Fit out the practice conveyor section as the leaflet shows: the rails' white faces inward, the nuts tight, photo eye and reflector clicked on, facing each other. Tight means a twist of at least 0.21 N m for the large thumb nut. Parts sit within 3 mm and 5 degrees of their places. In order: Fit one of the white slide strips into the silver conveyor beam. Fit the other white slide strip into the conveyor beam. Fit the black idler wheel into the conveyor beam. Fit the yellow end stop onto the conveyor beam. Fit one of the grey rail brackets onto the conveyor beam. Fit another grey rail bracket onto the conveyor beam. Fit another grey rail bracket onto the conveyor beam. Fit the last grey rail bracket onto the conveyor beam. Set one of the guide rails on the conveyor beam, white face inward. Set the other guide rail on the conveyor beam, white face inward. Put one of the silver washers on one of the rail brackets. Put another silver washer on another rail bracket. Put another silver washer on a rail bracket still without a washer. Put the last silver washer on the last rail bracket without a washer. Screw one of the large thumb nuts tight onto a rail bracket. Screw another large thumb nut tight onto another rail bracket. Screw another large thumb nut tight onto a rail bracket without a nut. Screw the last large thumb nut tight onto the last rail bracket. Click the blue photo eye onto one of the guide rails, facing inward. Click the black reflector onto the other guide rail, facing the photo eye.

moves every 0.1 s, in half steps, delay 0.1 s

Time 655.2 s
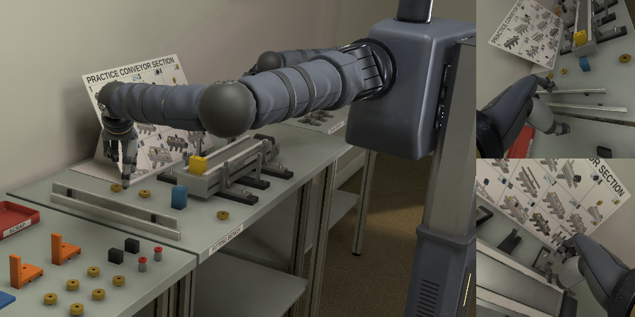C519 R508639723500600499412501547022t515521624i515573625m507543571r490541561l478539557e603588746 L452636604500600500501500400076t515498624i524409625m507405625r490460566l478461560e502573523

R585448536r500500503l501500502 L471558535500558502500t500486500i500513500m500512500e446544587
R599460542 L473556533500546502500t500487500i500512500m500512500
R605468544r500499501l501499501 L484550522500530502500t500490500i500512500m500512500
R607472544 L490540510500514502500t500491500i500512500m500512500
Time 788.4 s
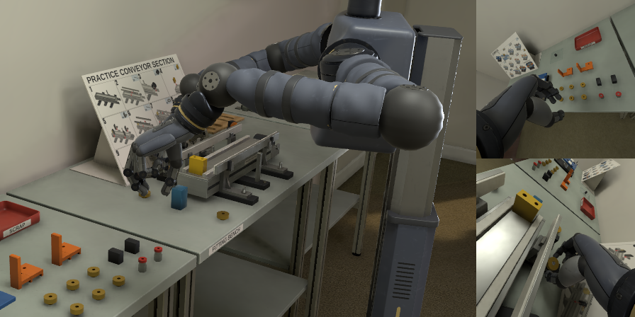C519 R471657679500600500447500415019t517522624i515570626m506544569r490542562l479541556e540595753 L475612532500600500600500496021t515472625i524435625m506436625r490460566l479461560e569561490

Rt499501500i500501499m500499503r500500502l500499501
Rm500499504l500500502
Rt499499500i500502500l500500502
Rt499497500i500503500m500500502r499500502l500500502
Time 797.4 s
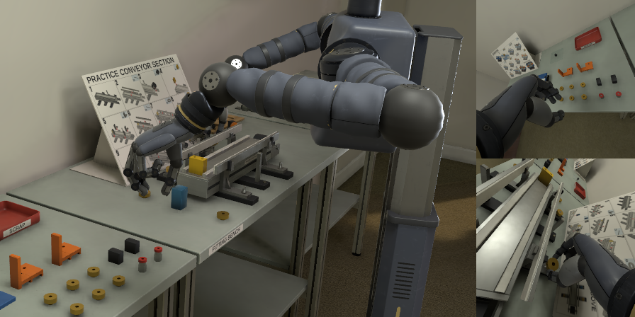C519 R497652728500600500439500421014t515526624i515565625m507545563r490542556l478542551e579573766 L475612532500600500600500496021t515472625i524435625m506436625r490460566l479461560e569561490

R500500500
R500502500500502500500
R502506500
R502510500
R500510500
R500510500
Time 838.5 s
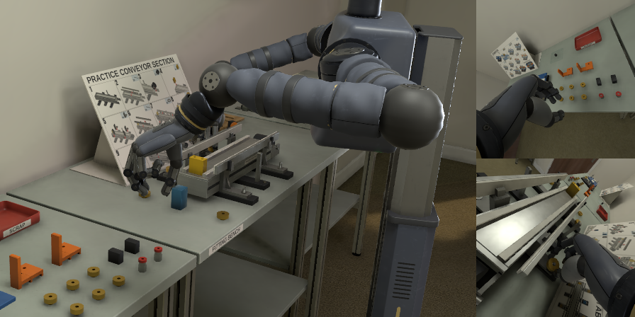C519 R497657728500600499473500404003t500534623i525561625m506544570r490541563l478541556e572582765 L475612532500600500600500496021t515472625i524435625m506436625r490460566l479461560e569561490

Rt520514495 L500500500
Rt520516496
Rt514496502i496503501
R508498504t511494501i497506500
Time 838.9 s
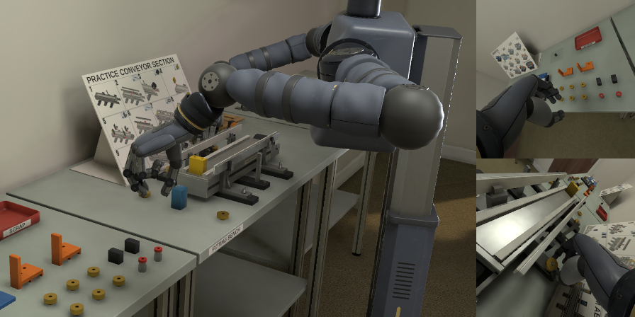C519 R496657727500600499473499404007t506531623i517563625m506544570r490541563l478541557e572582765 L475612532500600500600500496021t515472625i524435625m506436625r490460566l479461560e570561490

Rt510492501i498507500 L504498500
Rt504496500i501504499 L502498500
Rt492499500i508500500
R496502498t485504500i514496500
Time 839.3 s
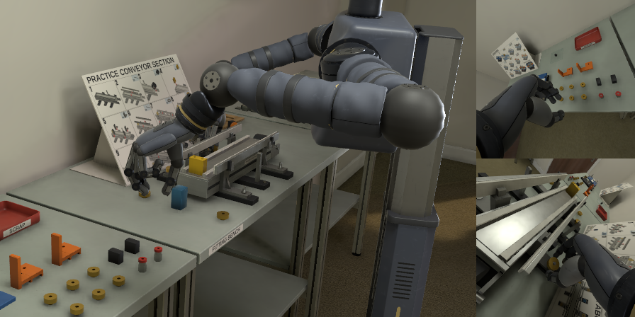C519 R497657728500600500472500404018t515524624i516570625m506544570r490541563l478541557e573582765 L475612532500600500600500496021t515472625i524435625m506436625r490460566l479461560e569561490

Rt483508500i515492500 L500500500
Rt490509500i509491500
Rt501512500i500489499
Rt511516499i493485496
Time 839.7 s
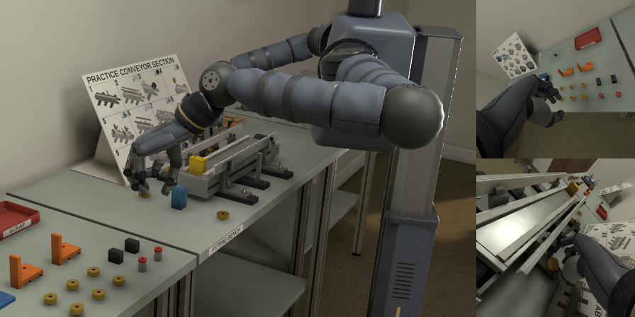C519 R497657728500600500472500404007t497531625i532562625m506544570r490541563l478541557e572582765 L475612532500600500600500496021t515472625i524435625m506436625r490460566l479461560e569561490

Rt514517497i491483494
Rt515510499i493488495
Rt515510498i493488495
Ri492487494
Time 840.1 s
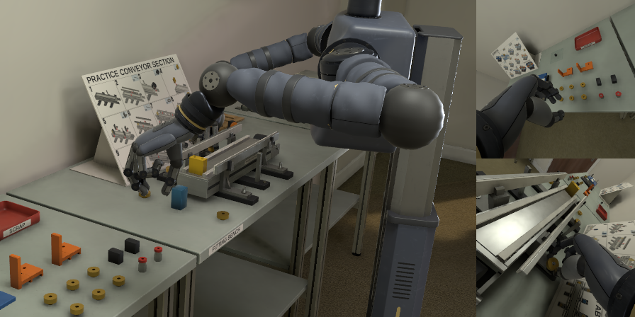C519 R497657728500600500472500404001t501535625i530559625m506544570r490541563l478541557e572582765 L475612532500600500600500496021t515472625i524435625m506436625r490460566l479461560e569561490

Rt516511497i492487494
Rt517512496i492487494
R498498502t518513495i493487494
Rt519515495i494486494
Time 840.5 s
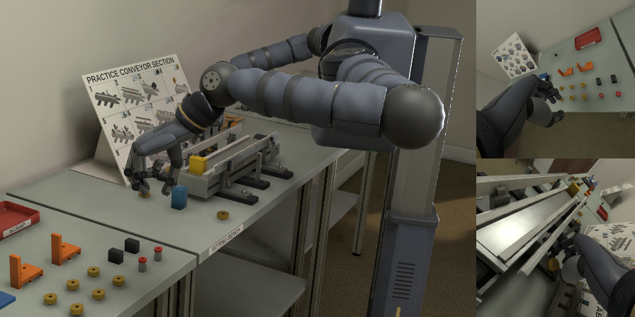C519 R497658727500600499473499404005t501533623i524561625m506544570r490541563l478541557e572582765 L475612532500600500600500496021t515472625i524435625m506436625r490460566l479461560e569561490

Ri495485494
hold
Rt512511497i499488496 L500500500
R508498502t510500500i499499499
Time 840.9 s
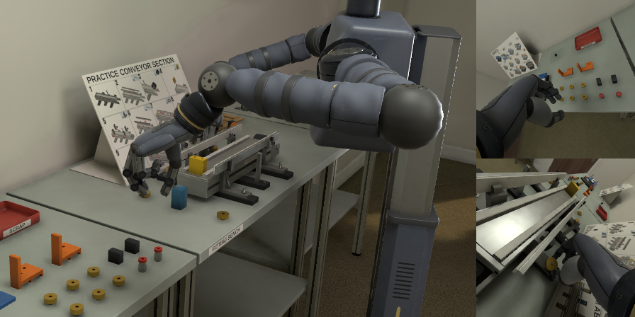C519 R496658728500600499473499404007t506532623i516563625m506544570r490541563l478541557e572582765 L475612532500600500600500496021t515472625i524435625m506436625r490460566l479461560e570561490

Rt510492501i498507500
Rt510492501 L502498502
hold
Rt501498500 L500500500
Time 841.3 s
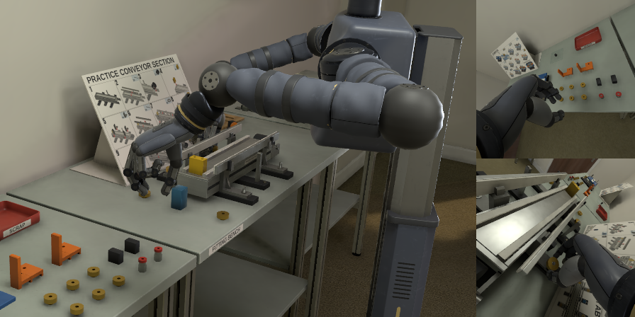C519 R497657728500600500472500404017t515524624i515570625m506544570r490541563l478541557e572582765 L475612532500600500600500496021t515472625i524435625m506436625r490460566l479461560e569561490

Rt499499500i500501500 L500500498
Rt500501500
Rt500500501m500500502r500500501
Rm500499504r500500502l501499502
Rt500499500l501498503
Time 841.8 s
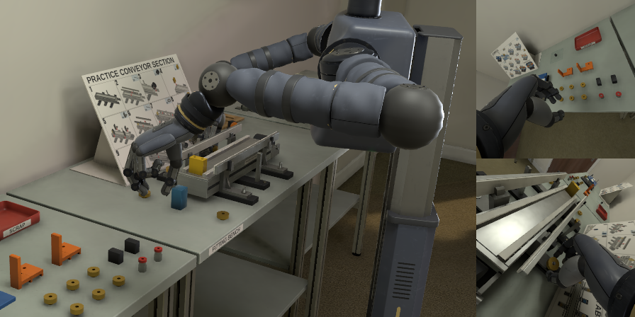C519 R497657728500600500472500404019t515524624i515571625m506544571r490541563l478541557e573582765 L475612532500600500600500496021t515472625i524435625m506436625r490460566l479461560e569561490

Rt500497500i500503501m500500502r500500502
hold
Rt500497500i500502500
hold
hold
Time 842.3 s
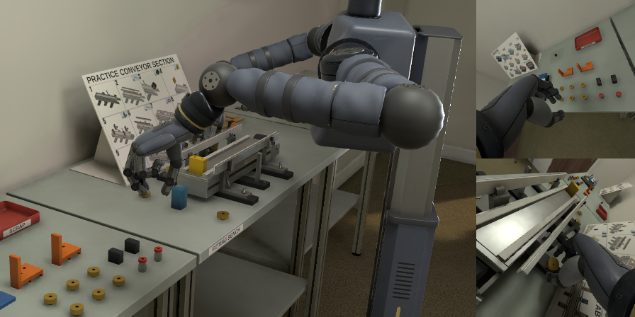C519 R497657728500600500472500404023t515520625i515574625m506543574r490540566l479539560e572582765 L475612532500600500600500496021t515472625i524435625m506436625r490460566l479461560e569561490

hold
R500492500
R500472500
R500448500
R500422500
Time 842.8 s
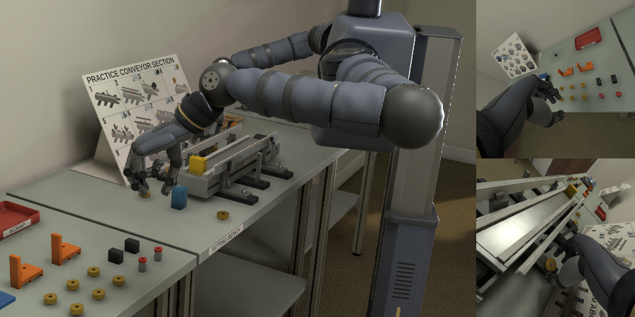C519 R497653728500600500472500404024t515520625i515574625m506543574r490540566l479539560e573581765 L475612532500600500600500496021t515472625i524435625m506436625r490460566l479461560e569561490

R500410500
R500412498
R500424500
R500444500
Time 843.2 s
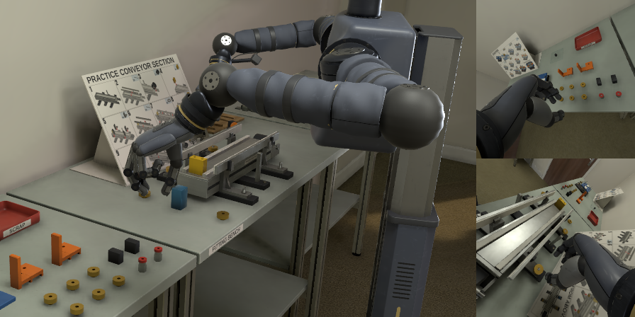C519 R497635728500600500472500404024t515520625i515574625m506543574r490540566l479539560e576575766 L475612532500600500600500496021t515472625i524435625m506436625r490460566l479461560e569561490

R500464500
R500484500
hold
hold
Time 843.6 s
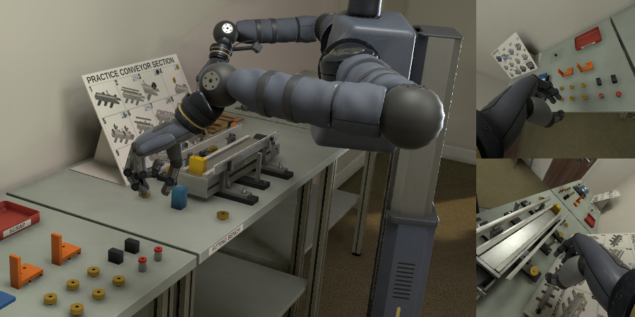C519 R497628728500600500472500404024t515520625i515574625m506543574r490540566l479539560e577573766 L475612532500600500600500496021t515472625i524435625m506436625r490460566l479461560e569561490

hold
R500500500
B500500496
B500500488
B500500478
L500500502 B500500469
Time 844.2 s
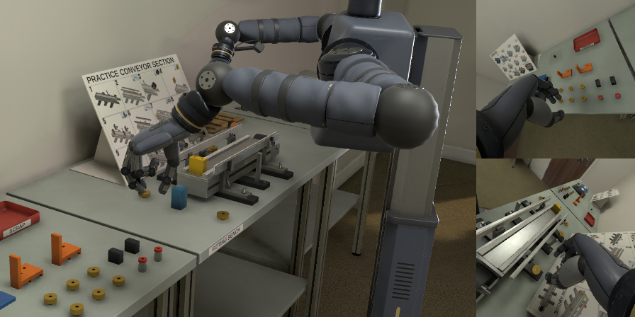C519 R499628730500600500470500405024t515520625i515574625m506543574r490540566l479539560e579573766 L473612534500600500600500494021t515472625i524435625m506436625r490460566l479461560e568561491

R502500502 B500500460
L500500502 B500500452
L500500502 B500500445
B500500438
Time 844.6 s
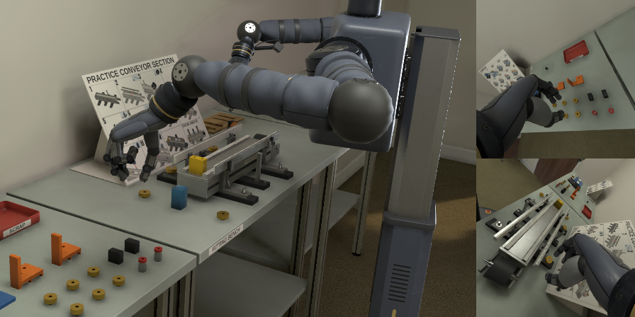C519 R513628740500600500458500409024t515520625i515574625m506543574r490540566l479539560e595573766 L462612550500600500598500481021t515472625i524435625m506436625r490460566l479461560e552561494

R502500502 B500500432
L500500502 B500500427
B500500423
B500500420
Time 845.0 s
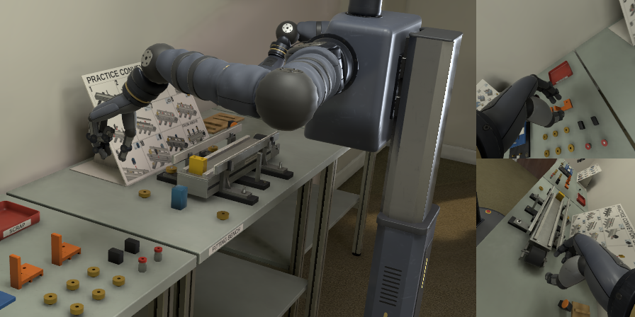C519 R539628753500600500440500420024t515520625i515574625m506543574r490540566l479539560e623572762 L449612577500600500592500461021t515472625i524435625m506436625r490460566l479461560e526561503

B500500419
B500500419
L500498500 B500500420
B500500421
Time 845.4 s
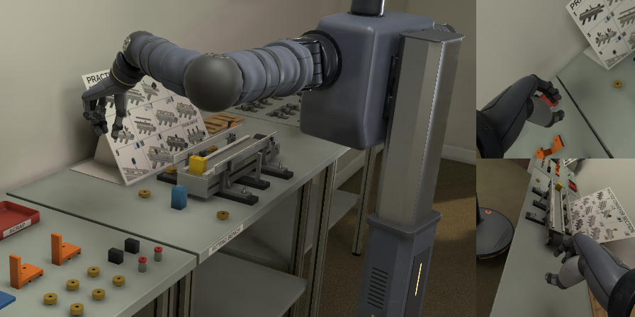C519 R571628761500600500422500437024t515520625i515574625m506543574r490540566l479539560e655572749 L441612612500600500580500440021t515472625i524435625m506436625r490460566l479461560e498561522

B500500424
B500500428
B500500434
B500500440
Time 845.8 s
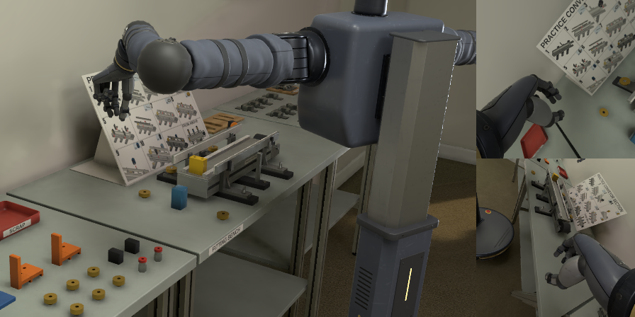C519 R602628761500600500410499456024t515520625i515574625m506543574r490540566l479539560e681572730 L442612645500600500564500424021t515472625i524435625m506436625r490460566l479461560e476561545

L500500498 B500500447
R498500500 B500500455
B500500463
B500500472
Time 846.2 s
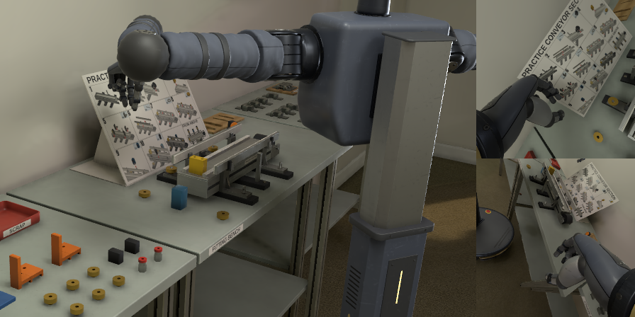C519 R622628757500600500405499470024t515520625i515574625m506543574r490540566l479539560e697572713 L447612667500600500552500415021t515472625i524435625m506436625r490460566l479461560e464561564

L498500498 B500500482
R498500500 B500500492
R496500500 L498500496 B498500502
B493500514
